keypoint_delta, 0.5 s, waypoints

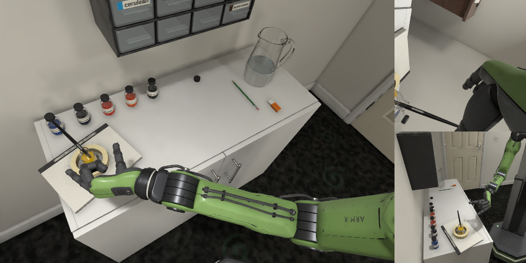R -181 523 247, -62 17 77, -78 1 -63, 68, tips 15 -10 124, 15 103 124, 6 43 74, -10 40 66. Camera 708, 9 83 55, 99 -11 0

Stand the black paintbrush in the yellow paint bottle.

R511462485523555490522553505t500500500i500500500m500501499r500500500
